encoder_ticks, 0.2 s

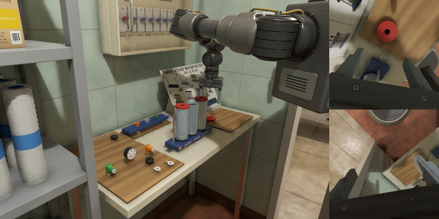R joints 139 24 -85 138 -66 47 -142, 291 -125 423, 0 0 -100, 0 100 0, 110. L joints 96 19 -111 90 -68 4 -60, 562 148 124, 5 -4 -100, -66 -75 0, 76. Torso joints 756. Base. Camera -445 726 481, 89 -30 -34, -31 -95 1
3628,2316,1086,3622,1294,2580,427,110,3142,2259,785,3072,1276,2095,1370,76,756,0,0,2048

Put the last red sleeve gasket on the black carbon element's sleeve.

3628,2315,1087,3623,1295,2580,430,110,3091,2189,757,2940,1292,2110,1318,76,756,0,0,2048
